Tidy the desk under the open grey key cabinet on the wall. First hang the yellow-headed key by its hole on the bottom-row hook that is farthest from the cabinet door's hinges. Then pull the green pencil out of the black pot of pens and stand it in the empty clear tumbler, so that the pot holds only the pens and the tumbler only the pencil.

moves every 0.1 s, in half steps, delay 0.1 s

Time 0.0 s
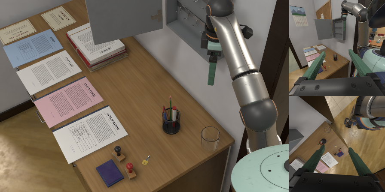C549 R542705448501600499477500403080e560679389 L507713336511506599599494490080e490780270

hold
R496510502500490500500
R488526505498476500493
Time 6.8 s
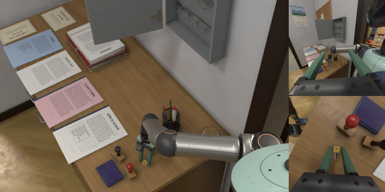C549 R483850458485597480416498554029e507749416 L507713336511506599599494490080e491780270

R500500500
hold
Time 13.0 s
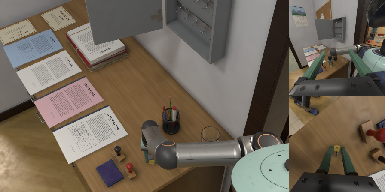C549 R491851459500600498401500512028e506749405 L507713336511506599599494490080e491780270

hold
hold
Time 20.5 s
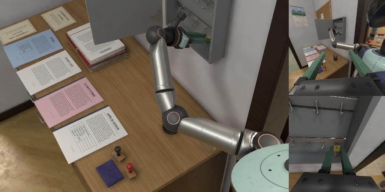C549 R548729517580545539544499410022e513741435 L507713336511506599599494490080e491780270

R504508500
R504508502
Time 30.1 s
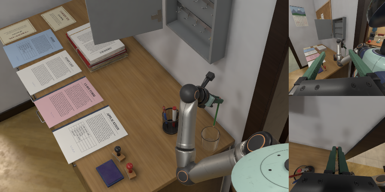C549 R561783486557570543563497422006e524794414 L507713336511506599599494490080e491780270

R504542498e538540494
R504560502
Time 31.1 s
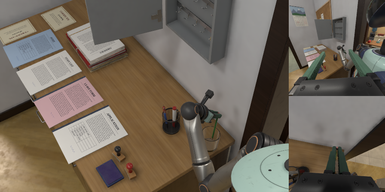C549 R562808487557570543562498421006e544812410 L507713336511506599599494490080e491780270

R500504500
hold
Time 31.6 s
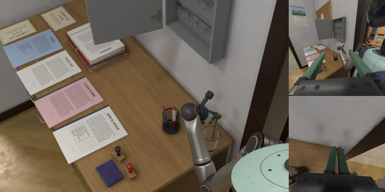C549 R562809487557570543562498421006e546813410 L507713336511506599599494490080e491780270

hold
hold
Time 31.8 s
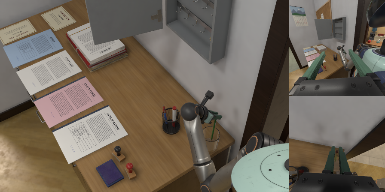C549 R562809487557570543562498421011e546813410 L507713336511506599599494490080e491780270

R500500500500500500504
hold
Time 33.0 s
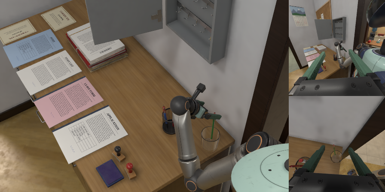C549 R551788478556571543562499422080e530802410 L507713336511506599599494490080e491780270

hold
hold
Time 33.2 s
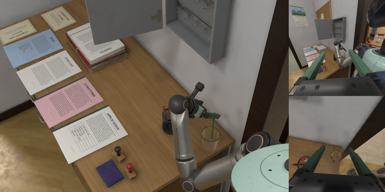C549 R550786478556571543562499422080e527799408 L507713336511506599599494490080e491780270

hold
hold
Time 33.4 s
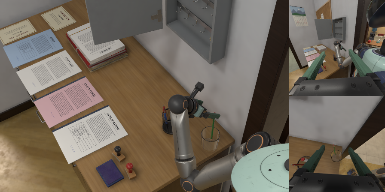C549 R550786478556570543562499422080e527799408 L507713336511506599599494490080e491780270

hold
hold
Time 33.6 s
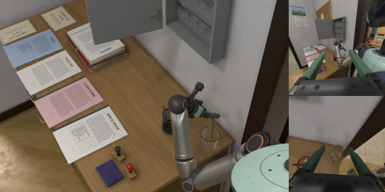C549 R550786478556570543562498422080e527799408 L507713336511506599599494490080e491780270

hold
hold
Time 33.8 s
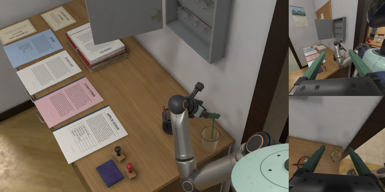C549 R550786478556570543562498422080e527799408 L507713336511506599599494490080e491780270

hold
hold
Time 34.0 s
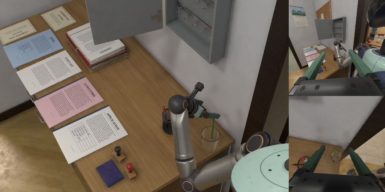C549 R550786478556570543562498422080e527799408 L507713336511506599599494490080e491780270

done
